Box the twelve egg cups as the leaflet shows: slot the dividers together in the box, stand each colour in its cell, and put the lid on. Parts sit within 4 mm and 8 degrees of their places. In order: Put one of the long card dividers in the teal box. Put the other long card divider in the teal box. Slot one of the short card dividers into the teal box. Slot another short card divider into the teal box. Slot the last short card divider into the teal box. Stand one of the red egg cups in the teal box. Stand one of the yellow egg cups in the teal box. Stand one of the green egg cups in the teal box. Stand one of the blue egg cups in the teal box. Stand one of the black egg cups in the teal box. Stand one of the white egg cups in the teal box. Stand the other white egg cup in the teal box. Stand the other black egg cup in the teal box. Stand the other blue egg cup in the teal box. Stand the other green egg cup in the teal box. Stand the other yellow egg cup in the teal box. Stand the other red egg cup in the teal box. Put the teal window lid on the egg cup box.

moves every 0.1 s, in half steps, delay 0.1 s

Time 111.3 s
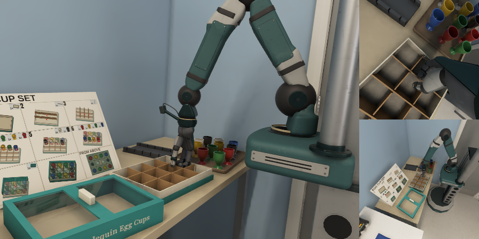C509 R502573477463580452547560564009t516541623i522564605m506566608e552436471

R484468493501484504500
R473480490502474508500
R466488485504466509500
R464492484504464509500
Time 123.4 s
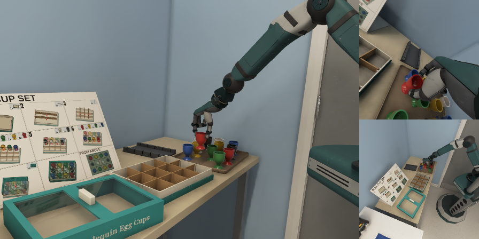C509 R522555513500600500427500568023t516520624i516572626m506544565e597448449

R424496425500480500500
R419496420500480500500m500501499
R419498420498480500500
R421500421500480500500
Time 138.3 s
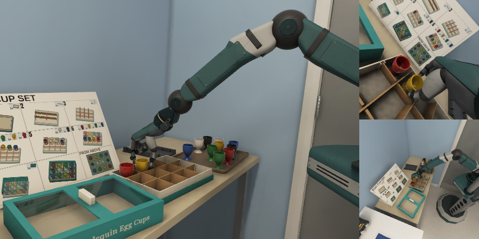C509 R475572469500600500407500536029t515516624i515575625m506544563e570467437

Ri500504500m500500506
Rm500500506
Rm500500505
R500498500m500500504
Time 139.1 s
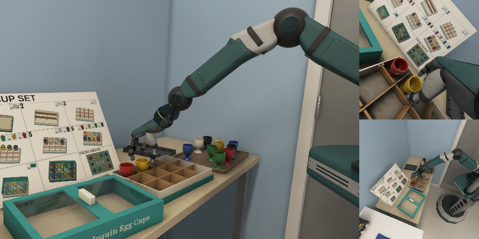C509 R476568470500600500407500536035t515512624i515581625m506544574e572464437

R556468531500508500500
R578484546500512498500
R590496554500516498500
R594502555500516500500
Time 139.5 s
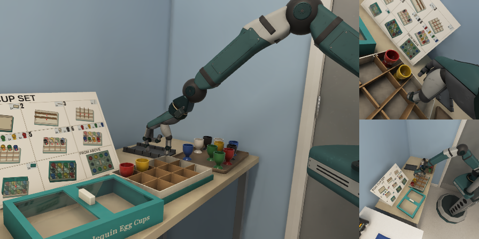C509 R491563478500600500410500544035t515512624i515581625m506544574e581455439

R597504556500518500500
R597506558500518498500
R597504558500518498500
R599502558500520498500
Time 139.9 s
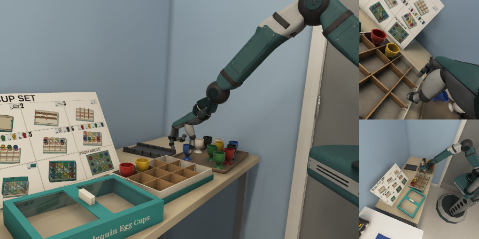C509 R509564488499600500416500554035t515512624i515581625m506544574e587451442

R603502557500520498500
R601502559500520500500
R599500560500522500500
R593496557500520498500
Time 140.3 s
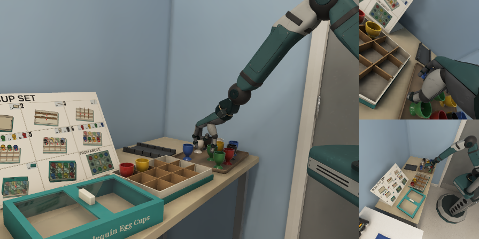C509 R530565500499600500425500566035t515512624i515581625m506544574e597446446

R569496544500514498500
R545500529500510500500
R524502515
hold
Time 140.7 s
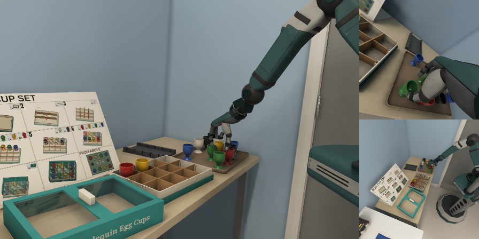C509 R543564508499600500433500574035t515512624i515581625m506544574e603444448

R503500503
hold
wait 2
R502506500500500500500
R502514500
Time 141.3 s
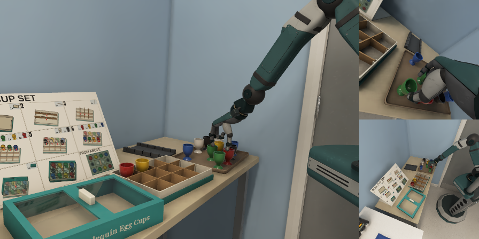C509 R543564508500600500433500574035t515512624i515581625m506544574e603444448

R500524500
R500530500
R500528498
R500518498
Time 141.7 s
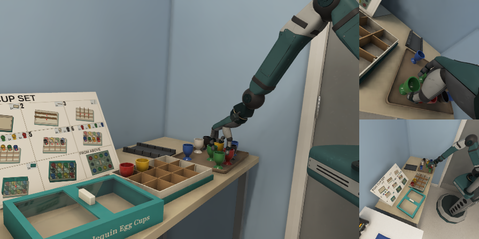C509 R543570508500600500433500574035t515512624i515581625m506544574e601447451

R500510498
hold
hold
hold
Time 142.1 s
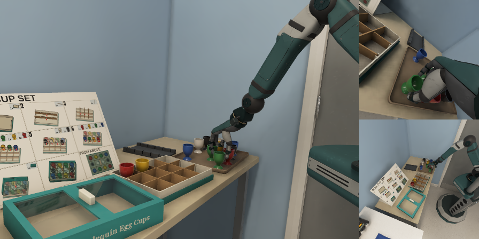C509 R543572508500600500432500574035t515512624i515581625m506544574e600447452

Rt500505500i500495500
hold
Rt500505500i500495500
Rt500504500i500495500
Rt500504500i500494500
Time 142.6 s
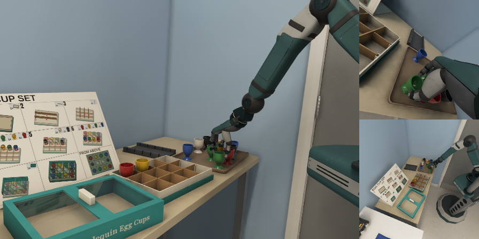C509 R543572508500600500432500574028t515517624i515576625m506544574e600447452

Rt500504500i500494500
Rt500504500i500494500
Rt500503499i501496499
Rt500508499i501492498m500500498
Rt501513498i502487497m500500497
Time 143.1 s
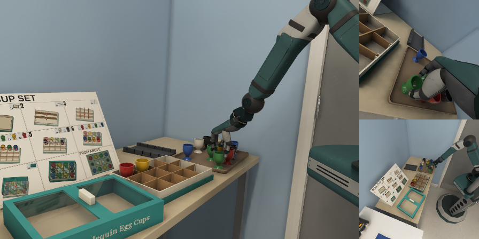C509 R543572508500600500432500574024t515519625i515572626m506544574e600447452

R500494500m500500497
R500482498t501514497i501487497m500500497
R502462498m500500497
R502440498m500500497
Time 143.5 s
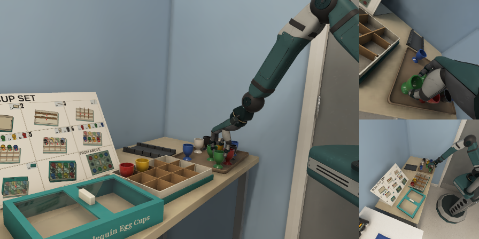C509 R543569508500600500432500574022t515520624i515571625m506544570e602445450

R490430494500498500500m500500497
R475436489500494500500
R452454480500490500500i502487497m500500497
R425476467500484500500
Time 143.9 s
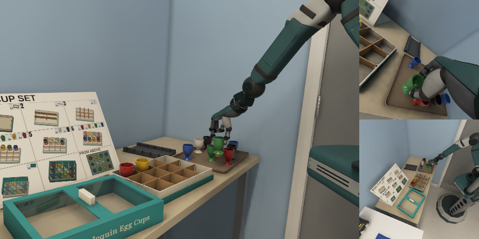C509 R539556506499600500430499572022t515521624i515571625m506544567e605440443

R408496457498482498500m500500497
R404506454500482500500
R404506456500482500500
R402502456500482500500m500501499
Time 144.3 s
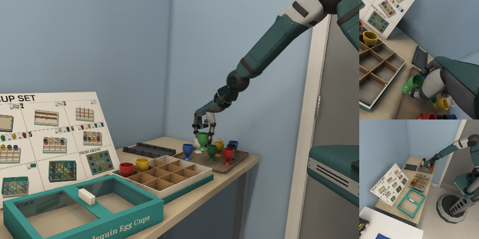C509 R521555498500600500421500562022t515521624i515571625m506544563e597444442

R400502457500482502500
R400502455500484502500
R404502456500484502500
R411502460500486502500
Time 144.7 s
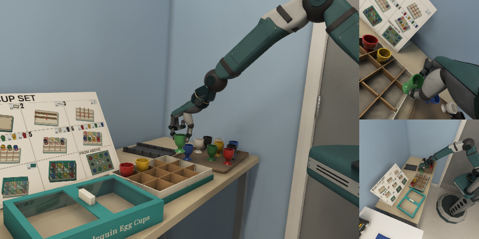C509 R502555490500600500415501553022t515521624i515571625m506545563e589449441

R427500467500488500500
R448500477500492500500
R470500486500496502500
R488500492
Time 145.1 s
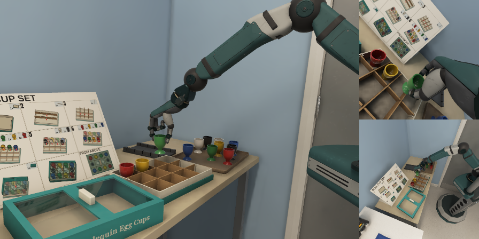C509 R487556484501600500411501545022t515521624i515571625m506545563e581456440

hold
hold
hold
R498508500
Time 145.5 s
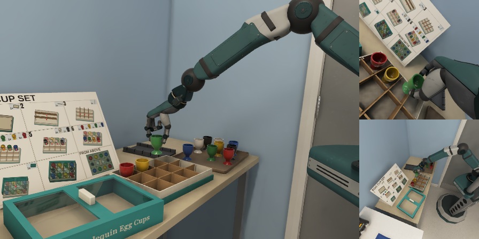C509 R485556483500600500410500544022t515521624i515571625m506545563e580456440

R496520499
R496540501
R498558500
R500562500
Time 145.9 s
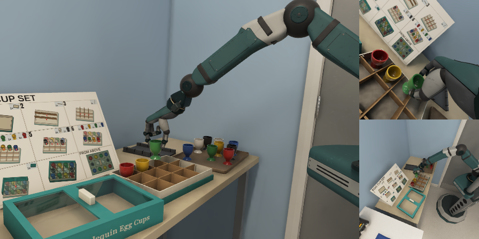C509 R484564483500600500410500544022t515521624i515571625m506545563e577461441

R500554498
R500538498
R500524500
R502514500
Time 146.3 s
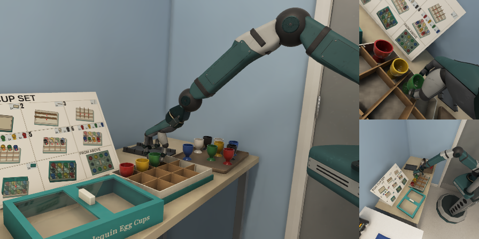C509 R484572482500600500410500544022t515521624i515571625m506545563e574465442

R502506500
hold
hold
hold
R500500498t500506499i501493499
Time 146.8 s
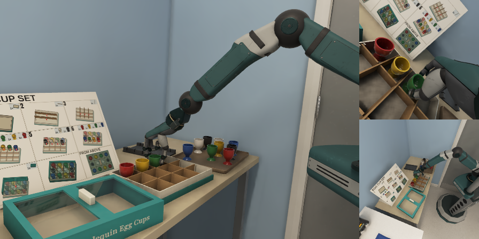C509 R484574482500600500410500544022t515521624i515571625m506545563e574466443

Rt500501500i500500501
Rt500498500i500502500
Rt500496500i500504500
Rt500491500i500509499m500499503
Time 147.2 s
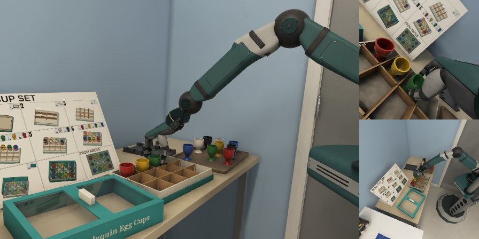C509 R484574482500600500410500544026t515518624i515573625m506545563e573466443

Ri500509500m500499507
Rt500496500i500506500m500498507
Ri500505500m500499507
Ri500501500m500500505
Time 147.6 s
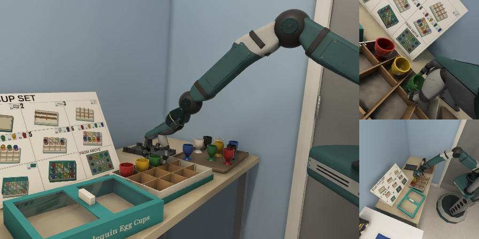C509 R484574482500600500410500544035t515512624i515581625m506543570e573466443

hold
R500496500m500501502
R500486502
R500472502
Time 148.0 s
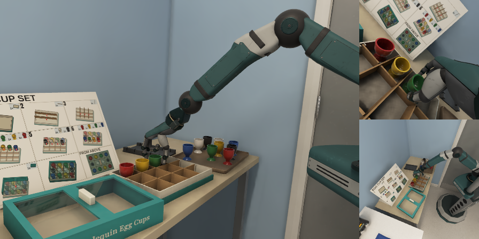C509 R484573482500600500410500544035t515512624i515581625m506544574e574466443

R503458503
R512458516500504500500
R522470536500508500500
R537486557500512500500
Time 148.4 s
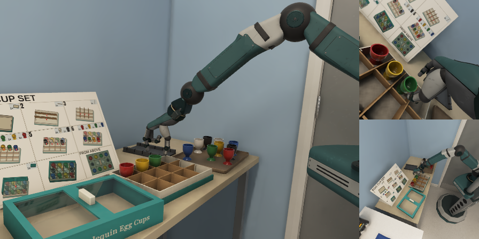C509 R486565485500600500411500546035t515512624i515581625m506544574e576461442

R546496578500514500500
R552502587500516500500
R555506590500518500500
R559504591500518500500
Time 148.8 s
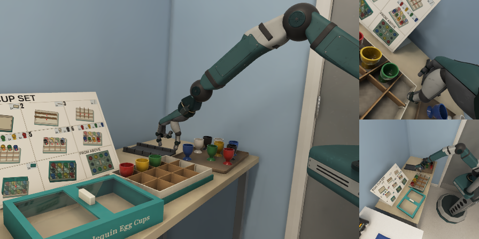C509 R495565501500600500417500556035t515512624i515581625m506544574e581460448

R562500593500518500500
R559496591500518500500
R554496588500516500500
R545498572500512500500
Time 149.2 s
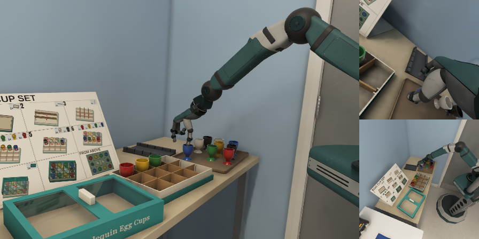C509 R508565520500600500425500566035t515512624i515581625m506544574e586461455

R532498550500508500500
R518500527500504500500
R509500512
hold
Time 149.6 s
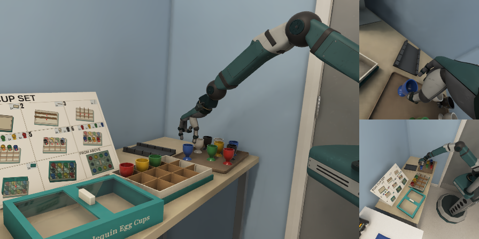C509 R513564529500600500429500571035t515512624i515581625m506544574e588463460

R502498502500500500500
hold
R502504500
R502510498
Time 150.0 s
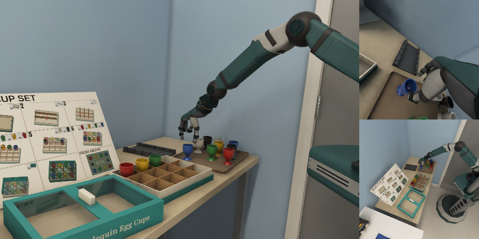C509 R513565529500600500429500571035t515512624i515581625m506544574e588463460

R502520498
R502530498
R500532498
R500524498
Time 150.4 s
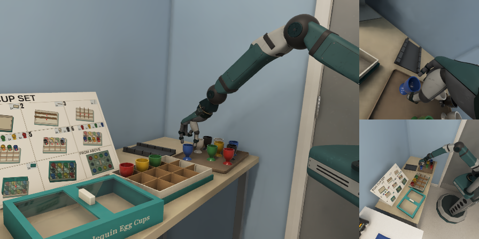C509 R514570529500600500429500571035t515512624i515581625m506544574e587465461

R500514500
hold
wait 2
Rt500505500i500495500
hold
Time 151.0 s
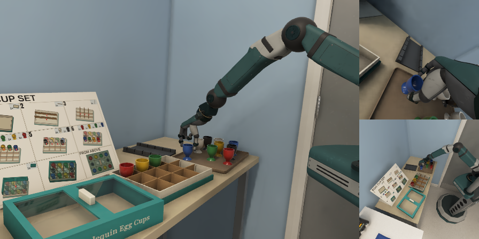C509 R514572529500600500429500571035t515512624i515581625m506544574e587466462

Rt500505500i500495500
Rt500504500i501495500
Rt500504500i501495500
Ri500495500
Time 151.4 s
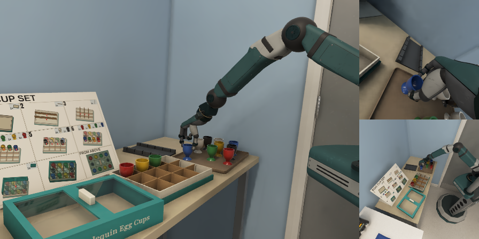C509 R514572529500600500429500571027t515517624i515576625m506544574e587466462

Rt500504500i500495500
Rt500502500i500497500
Rt500507499i501493499m500500498
Rt500512498i501488497m500500497
R500494500m500500497
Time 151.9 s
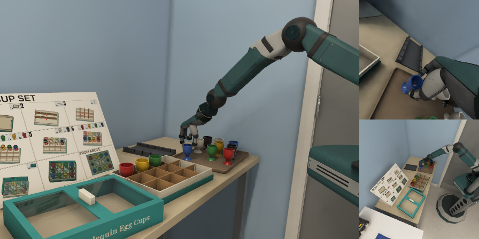C509 R514572529500600500429500571023t515520624i515572626m506544573e587466462

R500482498t501514497i501486497m500500497
R500464498m500500497
R502444498m500500497
R498434492500498500500m500500497
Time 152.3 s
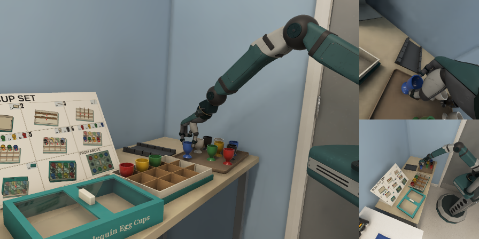C509 R513567529500600500429500571022t515521624i515571625m507544569e589462460

R489436480500496500500
R477450462500492500500m500500497
R465470442500488500500
R452488425500486500500m500500497
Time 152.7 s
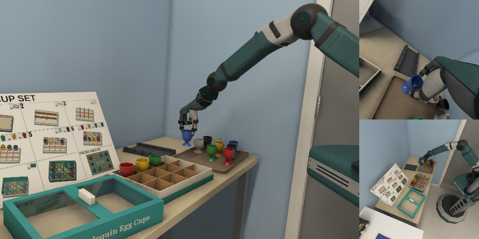C509 R510555523500600500426500568022t515521624i515571625m507544566e590456454

R446500412498484500500
R445504408498482500500
R450502413500482500500t500513498m500501499
R460500429500486500500
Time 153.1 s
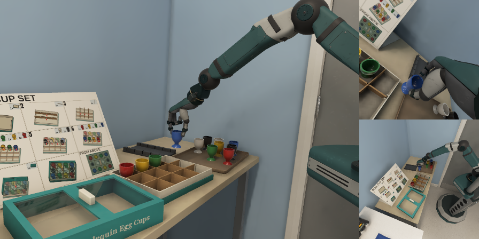C509 R500554507500600500420500559022t515521624i515571625m507544564e587455449

R471498451498492500500
R482498473498496500500
R491500488
hold
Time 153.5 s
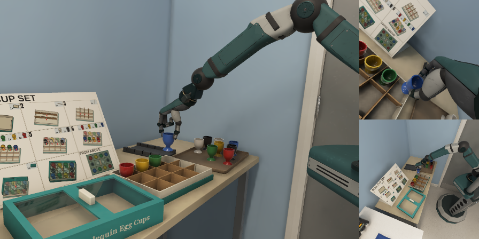C509 R494554496500600500415500553023t515520624i515571625m507545563e584455445

hold
hold
R502508500
R502520502
R502540502
